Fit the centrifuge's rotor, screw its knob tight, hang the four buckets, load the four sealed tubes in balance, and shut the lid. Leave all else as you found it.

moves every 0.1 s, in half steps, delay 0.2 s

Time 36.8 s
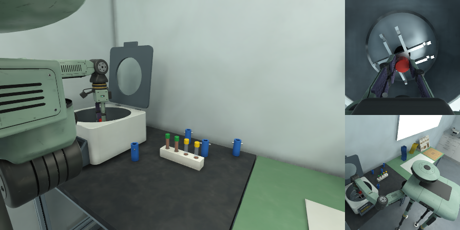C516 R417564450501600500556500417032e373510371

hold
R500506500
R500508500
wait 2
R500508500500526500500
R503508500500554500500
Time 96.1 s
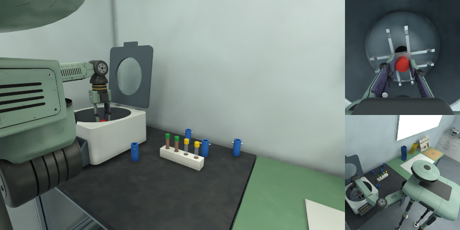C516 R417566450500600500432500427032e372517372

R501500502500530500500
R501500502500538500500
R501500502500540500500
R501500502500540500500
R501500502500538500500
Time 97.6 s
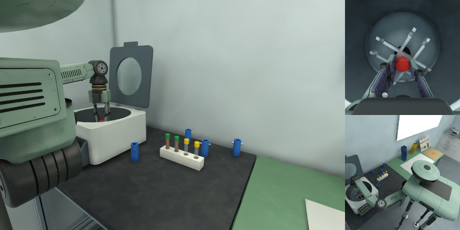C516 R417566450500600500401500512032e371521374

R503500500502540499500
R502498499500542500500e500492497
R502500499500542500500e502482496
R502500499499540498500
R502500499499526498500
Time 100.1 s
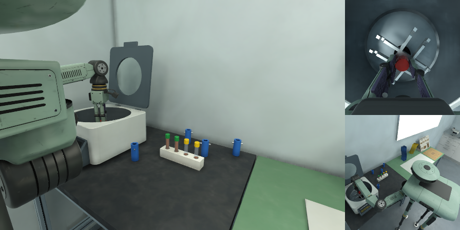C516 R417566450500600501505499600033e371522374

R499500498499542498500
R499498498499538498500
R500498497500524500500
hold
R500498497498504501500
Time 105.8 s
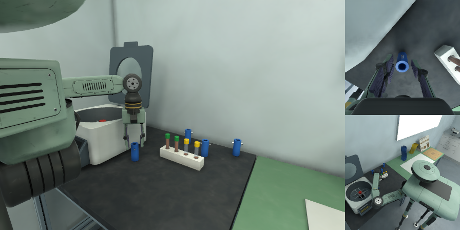C516 R463577412500600500598500521044e378525383

R499498498500500500460
R497496500500498500460
R497496500500498500460
R500498500500500500460
hold
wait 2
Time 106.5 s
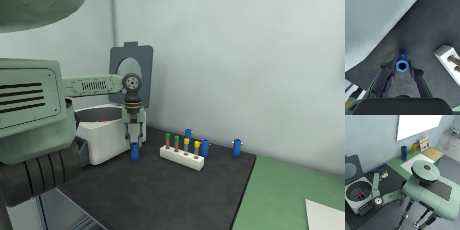C516 R463577412500600500598500522030e378525383

R499484498500496500500
R499464498500492500500
R498440501500488500500
R498426501500484500500
R497420500500482500500
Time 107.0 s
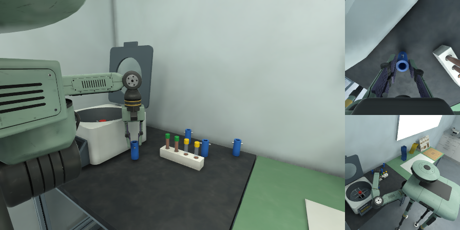C516 R463570412500600500596500526030e379521382

R496420498500482500500
R496420501500480500500
R492420506500476500500
R488422507500472500500
R482426509500470500500e504454476
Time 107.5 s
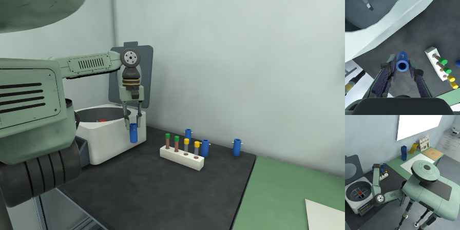C516 R462549413500600500590500543030e381510379

R472434510500470500500e500458472
R464440513500470500500
R455456518500476500500
R447468524500482500500e484504487
R437486530500486500500e478518489
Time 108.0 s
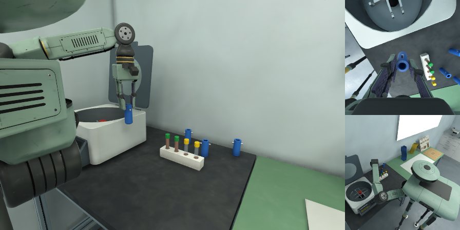C516 R455534415500600500577500564030e380501372

R429496533500486500500
R425498534500486500500
R426496533500488500500
R424496532500488503500
R425498531500488503500
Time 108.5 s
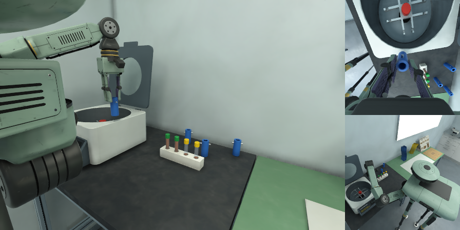C516 R435531424501600500567499574030e374505368

R427496530501486502500
R428496532501486502500
R431502529500486500500
R440514527500488500500e491498482
R451530521501492502500e488500482
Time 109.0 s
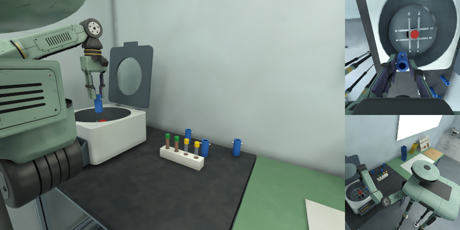C516 R417530432500600499558500582030e370508365

R463544514501496502500e483514485
R478562507
R488572504
R494562502e486516486
R496548501e494494482
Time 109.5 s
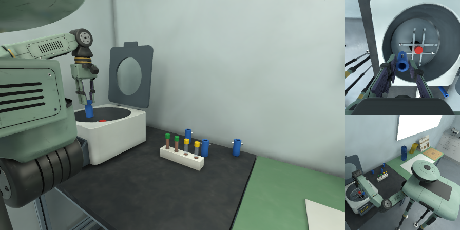C516 R408543435500600500555500584030e366512361

R497522500e497488487
hold
hold
R500500500
hold
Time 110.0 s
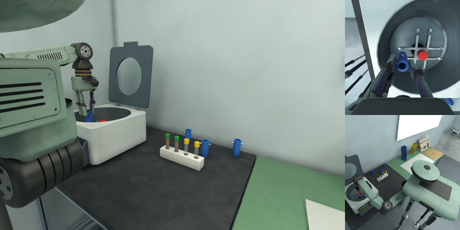C516 R407550435500600500555500584030e365512359

R498504501
R498508501
R497512500
R496512498
R499510498
R500508500
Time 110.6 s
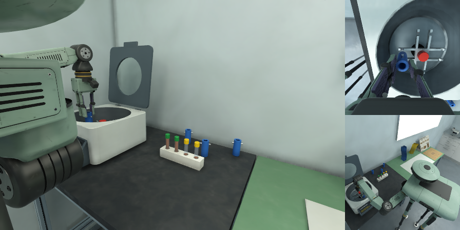C516 R407552436500600500555500584030e365513359

hold
hold
hold
R500508500500502500500
R500518500
R500524500
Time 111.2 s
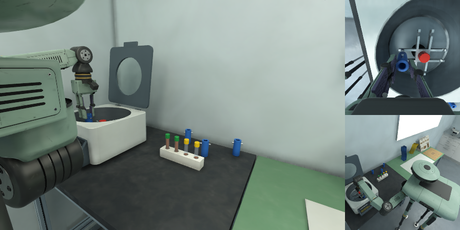C516 R407554436500600500555500583030e364514359

R500522503
R500522500
R500524497
R499522498
R500522500
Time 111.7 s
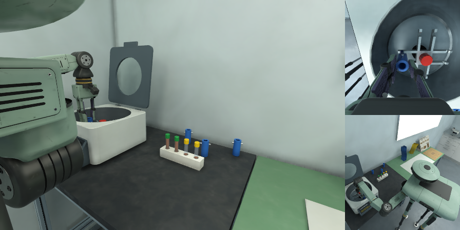C516 R407559436500600500556500583030e363517359

R501522502
R502522499
R502514499
hold
hold
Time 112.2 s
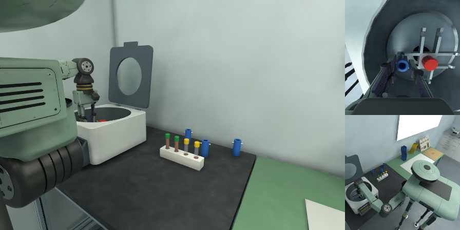C516 R407565435500600500556500583030e362519359

hold
R498502501
R497506500
R498510501
R498510501
R501508502
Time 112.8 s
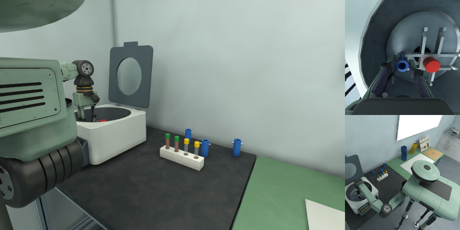C516 R407567436500600500556500583030e362520358

R501506502
R501504502
hold
hold
R502502499500500500516
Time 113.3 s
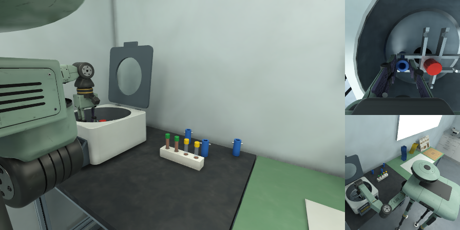C516 R407568436500600500555500583030e362521359

hold
hold
hold
hold
hold
hold
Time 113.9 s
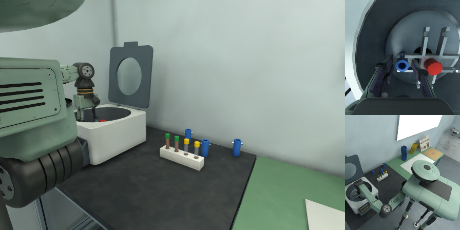C516 R407569436500600500555500583046e362521359

hold
R498484501
R500464503
R500440503
R500430500
R508430497
R521442494500500500506
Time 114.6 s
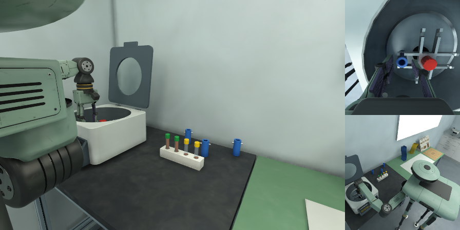C516 R407558436500600500555500583046e364516359

R539458492500496500500
R554474488500492500500
R567486485500490500500
R576492483500490500500
R579496483500490500500
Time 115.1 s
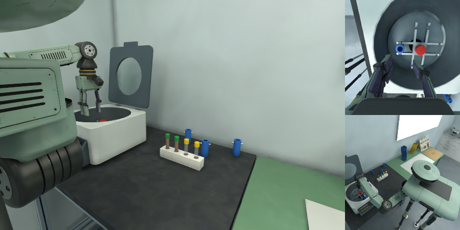C516 R418548433500600500551500586052e368509362

R579496483500490500500e526476520
R579494483499492498500e527486527
R579494483499492498500e525506539
R578496486499490498500e528508542
R578496489500490500500
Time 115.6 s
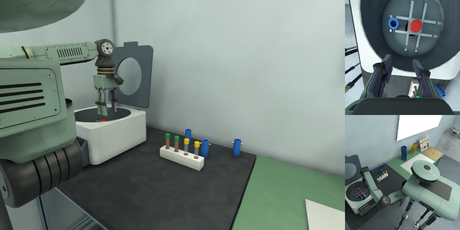C516 R438546429500600500544500590052e374506369

R577500498500490500500
R579504506500490500500
R578510518500490500500
R578514528502490499500
R579512532502490499500e558506551
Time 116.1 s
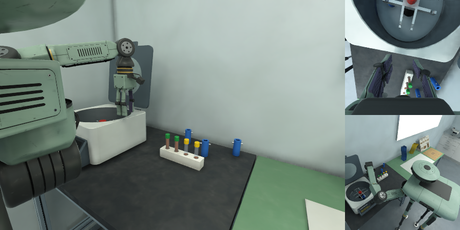C516 R457547429499600500536501593052e386503380

R576510532500488497500e560524557
R574510528502488499500e558524551
R571512525502490499500
R570512527502490499500
R572512530502490499500
